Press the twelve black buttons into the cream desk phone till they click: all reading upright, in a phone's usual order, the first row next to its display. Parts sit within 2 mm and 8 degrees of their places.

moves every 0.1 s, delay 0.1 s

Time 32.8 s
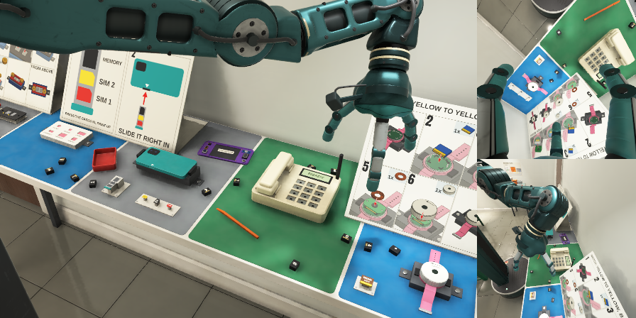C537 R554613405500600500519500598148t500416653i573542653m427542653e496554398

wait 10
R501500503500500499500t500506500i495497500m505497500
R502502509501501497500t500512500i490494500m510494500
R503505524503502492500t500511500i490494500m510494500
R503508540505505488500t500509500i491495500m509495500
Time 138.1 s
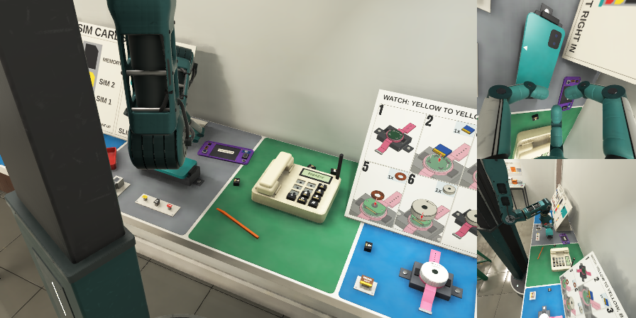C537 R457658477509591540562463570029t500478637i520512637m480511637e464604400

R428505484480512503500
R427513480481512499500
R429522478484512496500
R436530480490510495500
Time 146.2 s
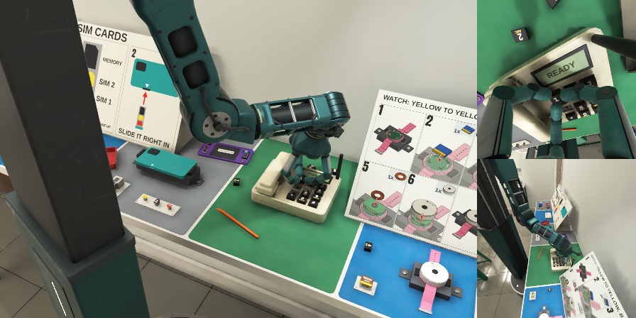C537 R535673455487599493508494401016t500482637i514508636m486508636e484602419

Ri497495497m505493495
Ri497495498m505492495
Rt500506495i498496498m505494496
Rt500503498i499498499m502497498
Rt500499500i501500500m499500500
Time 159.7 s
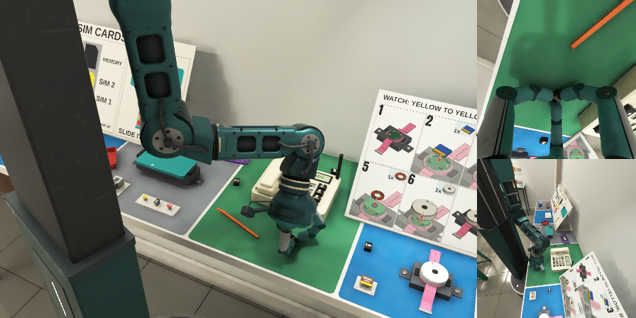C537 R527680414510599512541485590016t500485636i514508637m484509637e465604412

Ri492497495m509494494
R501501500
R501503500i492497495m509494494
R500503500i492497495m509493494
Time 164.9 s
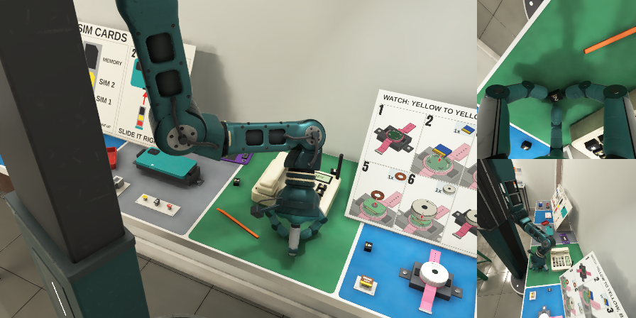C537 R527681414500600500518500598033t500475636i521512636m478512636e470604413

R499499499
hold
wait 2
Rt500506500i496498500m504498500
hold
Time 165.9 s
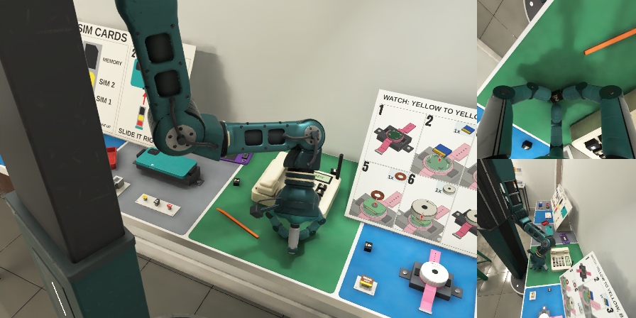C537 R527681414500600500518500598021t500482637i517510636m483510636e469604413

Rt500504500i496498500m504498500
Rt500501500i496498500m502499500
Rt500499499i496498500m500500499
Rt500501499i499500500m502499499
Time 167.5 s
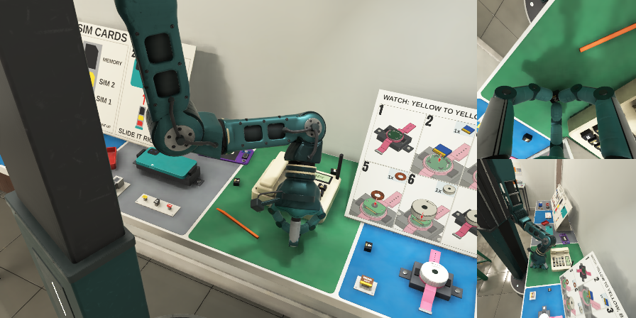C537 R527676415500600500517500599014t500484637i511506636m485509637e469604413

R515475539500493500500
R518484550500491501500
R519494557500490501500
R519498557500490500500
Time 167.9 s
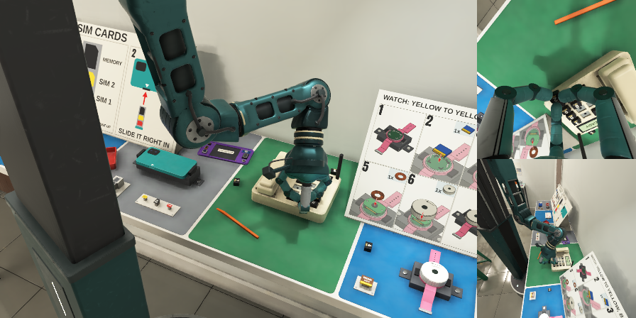C537 R533667433500600500506500600014t500484637i511506636m485509637e475603417

R518499550501491500500
R514502537501493500500t500507495i495498497m510494493
R509506524501495500500
R504506512
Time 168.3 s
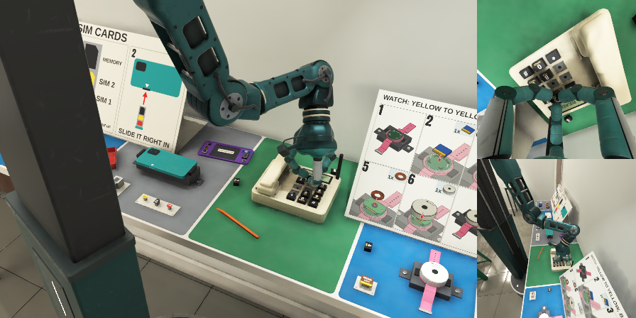C537 R540667450500600499495501600014t500484637i511506636m485509637e487599429

R502504505
hold
hold
hold
R499501499
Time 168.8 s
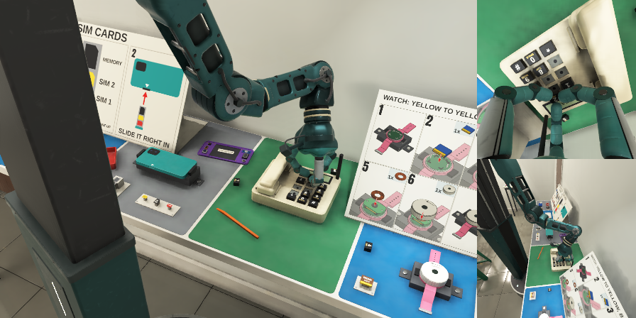C537 R541669454500600500493500600014t500484637i511506636m485509637e489598431

R499503498
R500504498
R501505498
R501504499i496499497
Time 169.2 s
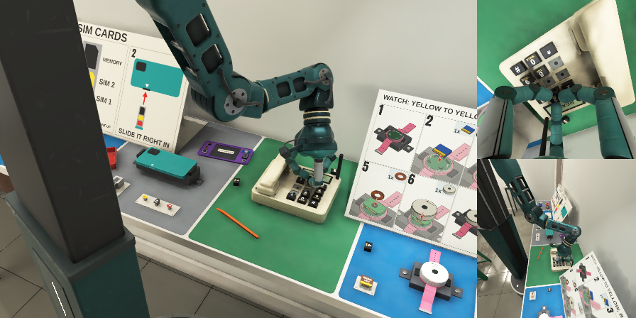C537 R541670453500600500493500600014t500484637i511506636m485509637e489598431

R500503500
R500503500i496499498
R499503500
R499503499
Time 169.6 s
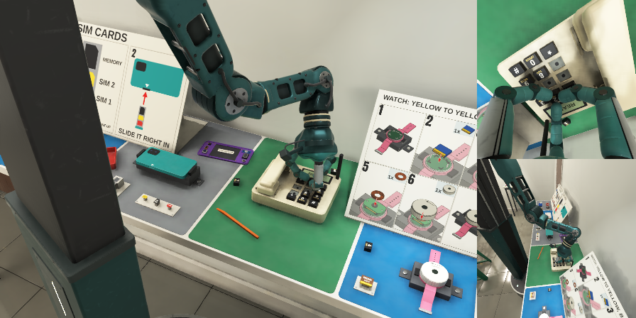C537 R541672453500600500493500600014t500484637i511506636m485509637e489598431

R499503499
R499503500
R500499500
R500498499
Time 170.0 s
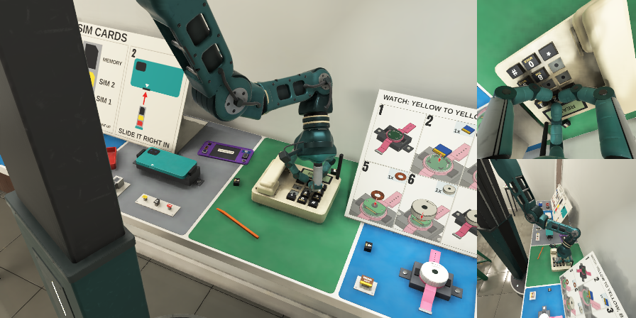C537 R541673453500600500493500600014t500484637i511506636m485509637e489598431

Rt500508494i496499498
Ri496499498
Ri496499498
Ri496499498
Rt500506496i498500500m507495495
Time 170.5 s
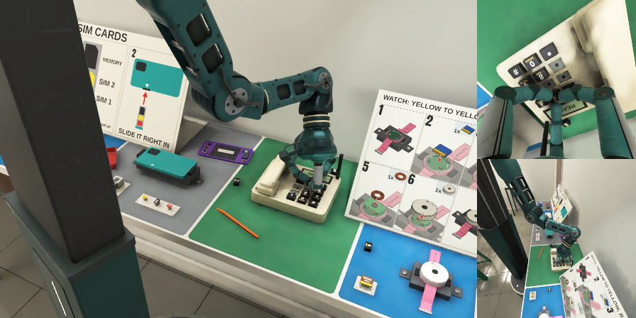C537 R541672453500600500493500600014t500484637i511506636m485509637e489598431

R500501500i498500500
Rt500506495i498500499
R500501500i498500499m508495494
Ri498500499m508495495
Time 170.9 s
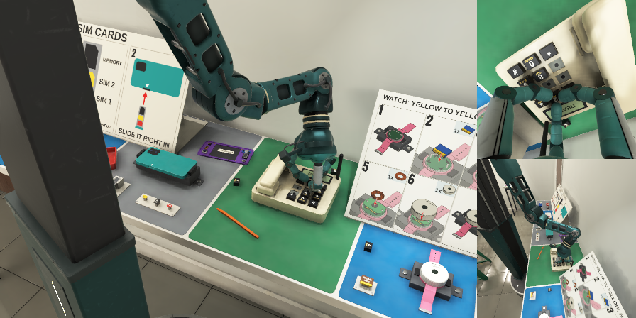C537 R541672453500600500493500600014t500484637i511506636m485509637e489598431

Ri498500499
Rt500506496i498500499
Ri497500499m508495494
Ri498500499
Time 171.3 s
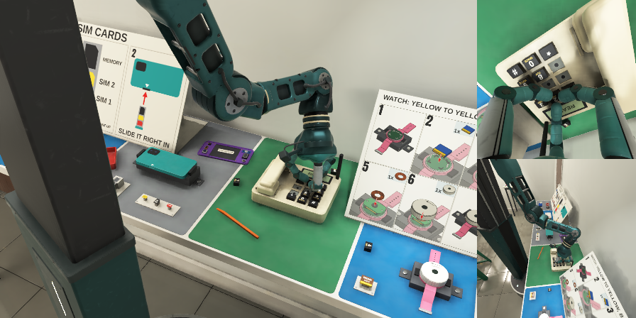C537 R541673453500600500493500600014t500484636i511506636m485509637e489598431

R500500500t500504498i499500500m505497497
Rt500501500m501499500
Rt500499500i501500500m499500500
Rt500498500i502501500m498501500
Rt500497500i503502500m498501500
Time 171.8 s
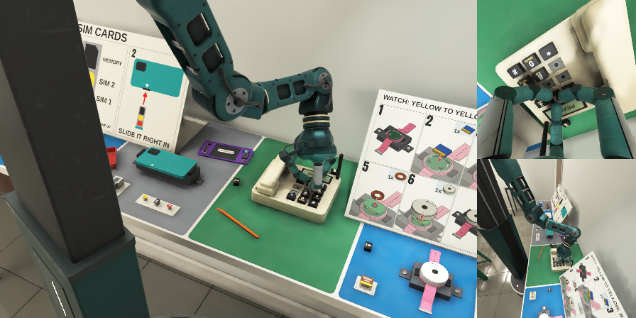C537 R541672453500600500493500600014t500484637i511506636m485509637e489598431

Rt500497500i503502500m497502500
Rt500497500i503502500
hold
hold
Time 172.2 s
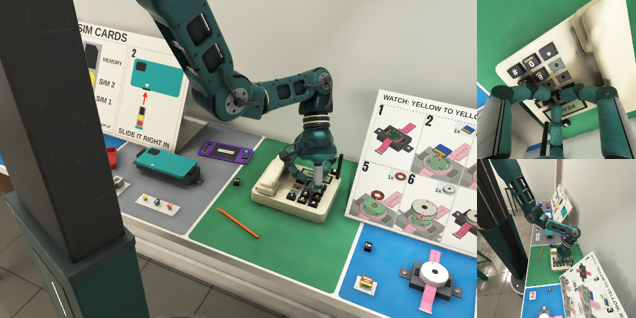C537 R541673453500600500493500600021t500480637i514508636m482510637e489598431

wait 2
R500499499
R500497499
R500496500i503502500
R500496500m501500500
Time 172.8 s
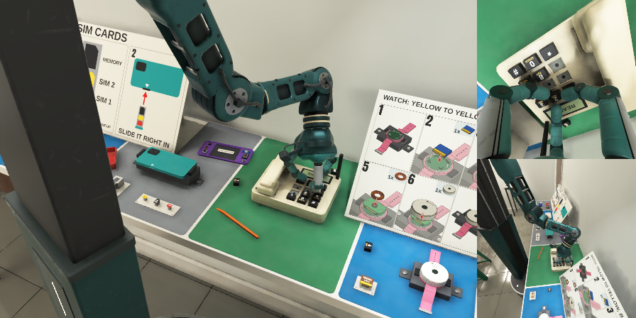C537 R541672453500600500493500600023t500479637i515509636m481511637e489598431

Rm501500499
hold
hold
Rt500505500i496498500m504498500
R501500501i491495500m509495500
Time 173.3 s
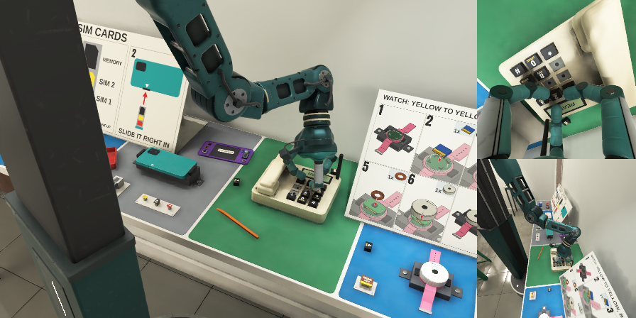C537 R541671453500600500493500600025t500479637i518510636m482510636e489598431

Rt500505500i496498500m504498500
R502500501t500504500i496498500m505497500
R501501500t500504500i497498500m503498500
R501503500t500504500
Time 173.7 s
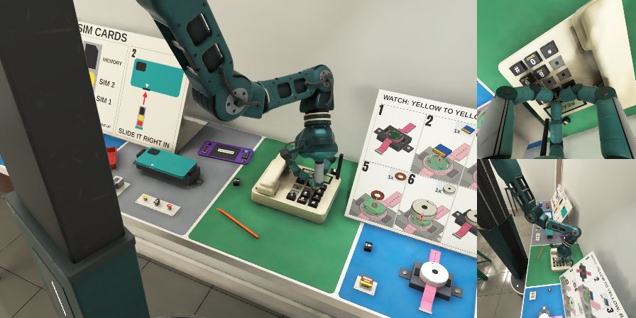C537 R541671453500600500493500600011t500486637i512507636m488507637e489598431

R500504500t500501499i498499499m502499499
R500504500t500501500i499499500m501500500
R500504500t500501500
R500504500t500499500
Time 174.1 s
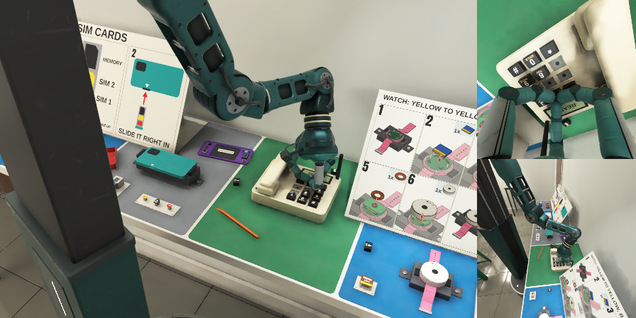C537 R541672453500600500493500600006t500488636i509505636m491505636e490598432

R499505500t500502499i497498498m503498498
R499507500t500504498i494497496m506497496
R499508500t500505497i493496495m507496495
R500507500
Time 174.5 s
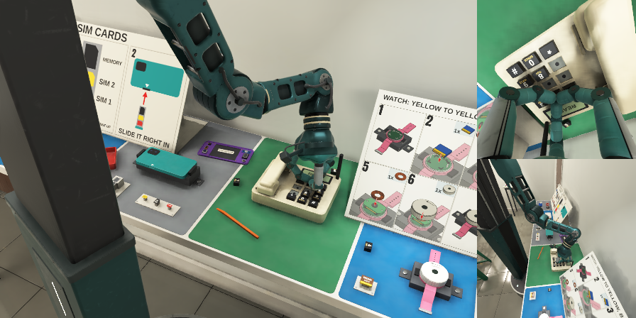C537 R541673453500600500493500600000t500491634i507504634m493504634e490598432

R500499500t500502500i496498498m505497498
hold
hold
Rt500503499
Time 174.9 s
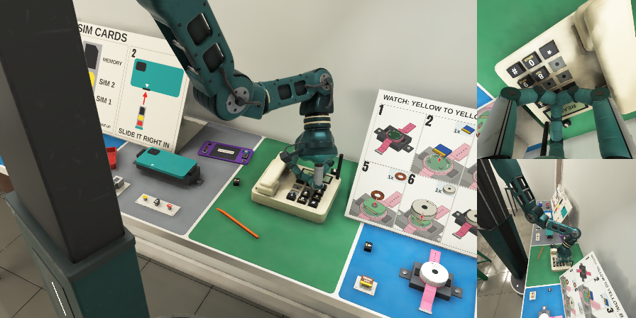C537 R541673453500600500493500600000t500491634i507504634m494504634e490598432

hold
hold
R500501500t500501499i497498498m503498498
R499501500t500496500i502501500m497502500
Rt500490502i509505502m491505501
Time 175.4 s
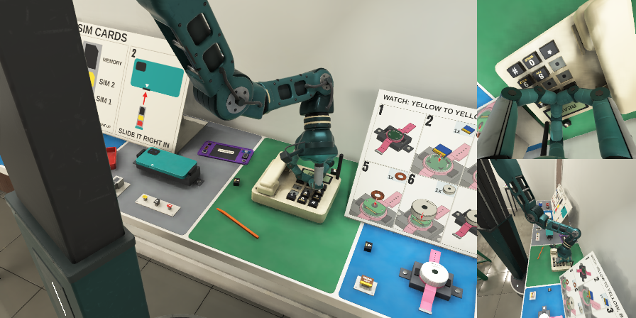C537 R541673453500600500493500600000t500492635i507504634m494504634e490598432

Rt500488503i511506503m489506502
Rt500489503m489506503
Rt500491502i507504502m494503501
Ri505503502
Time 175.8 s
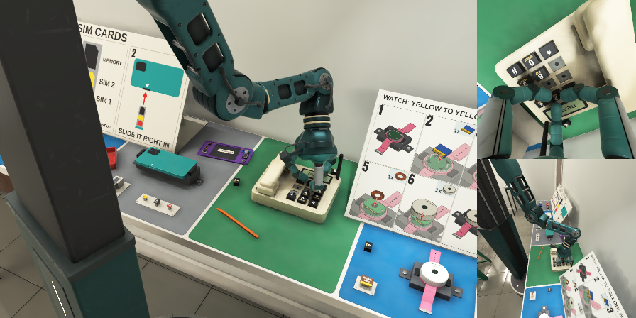C537 R541673453500600500493500600019t500482636i514508635m484509636e490598432

Rt500500499i505503502
R499499500t500502500i505503503m501500500
R499496501t500503500i505503503
R497488501500497500500
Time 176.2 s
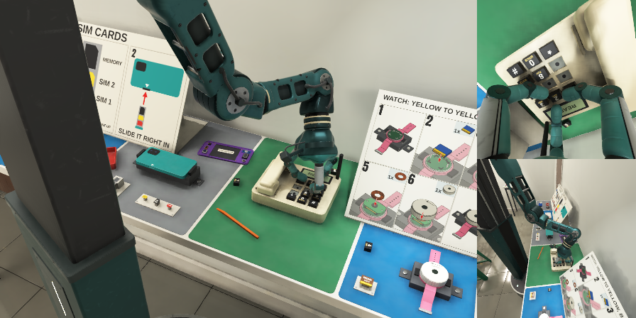C537 R541673453500600500493500600026t500478636i517510635m482511636e490598432

R493477502500492500500i500500501
R486475503500484500500t500496500i502501499m496502500
R478481504499475500500i501501499
R471489505499466500500
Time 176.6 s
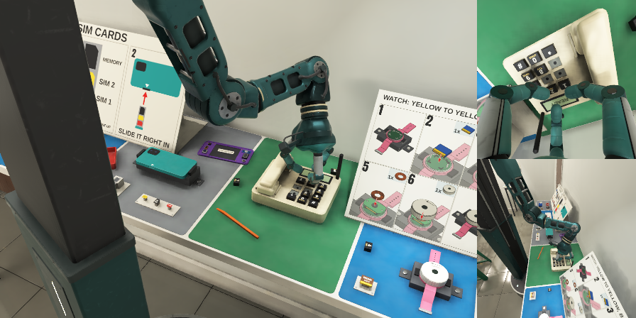C537 R538665454500600500482500598027t500479637i520512638m482510636e485600429

R467494507500460500500
R465498509500458500500
R464500509500457500500
R464500509500457501500
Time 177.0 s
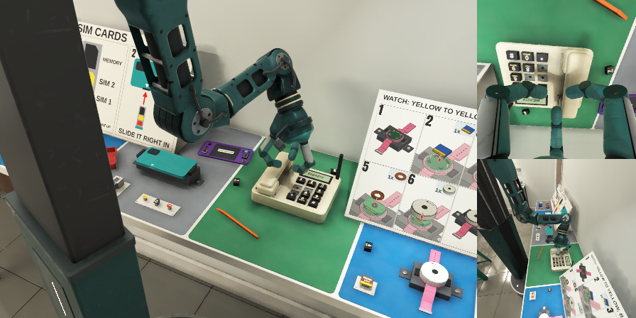C537 R525662457500600499434501575033t500475637i522512637m479512636e471604420

R464500508501457501500
R464502508501457500500
R464507508501457500500
R466514507501461501500
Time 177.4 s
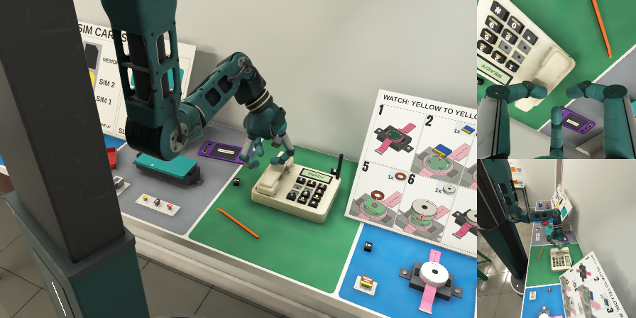C537 R510662460500600499402501521033t500475637i522512637m478512636e461604407

R470522506501465501500
R477527505501473501500
R485527503500483501500
R492522502500491501500
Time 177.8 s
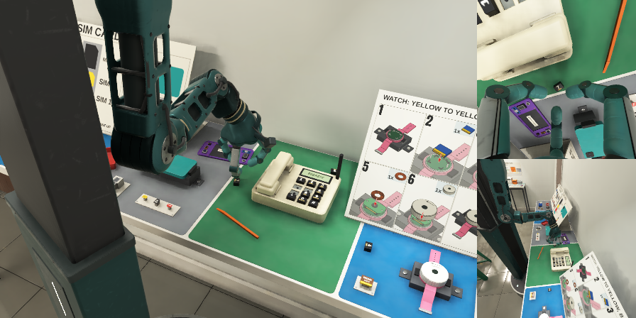C537 R498670463501600499404500471033t500475637i522512637m478512636e458603397

R497514501501496500500
R499506501
hold
hold
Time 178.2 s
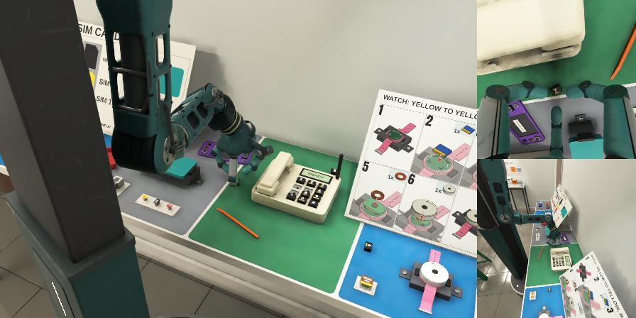C537 R496676464500600500407500463033t500475637i522512637m478512636e459603397

hold
R500502499
R500504499
R500505499
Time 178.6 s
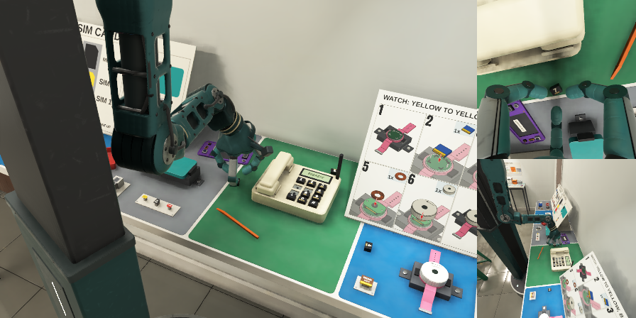C537 R496676464500600500407500463033t500475637i522512637m478512636e459603397

R501505500
R501506500
R501506500
R500506500
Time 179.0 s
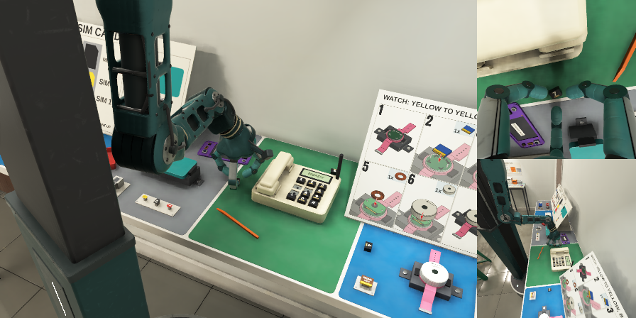C537 R496679464500600500407500463033t500475637i522512637m478512636e459603397

R500504500
R500503500
hold
hold
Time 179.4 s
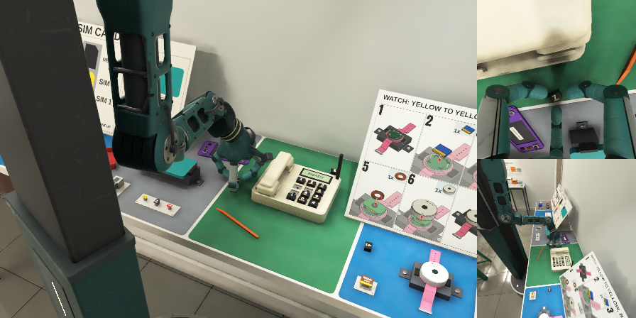C537 R496681464500600500407500463033t500475637i522512637m478512636e459603398

Rt500503500i499499500m501500500
Rt500506500i495497500m504498500
Rt500506500
R500500501i495497500m504498500
Rt500503500i495497500m504498500
